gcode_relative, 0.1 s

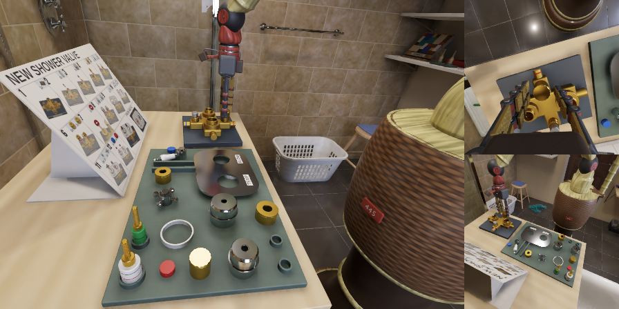R 460 -455 91, 0 1 -100, 28 96 0, 50. Camera 631 310 372, -23 -83 -51, -97 22 8

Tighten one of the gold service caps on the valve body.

G91 G1 X0.0 Y0.0 Z0.0 A0.1 B0.1 C2.5 S50.5
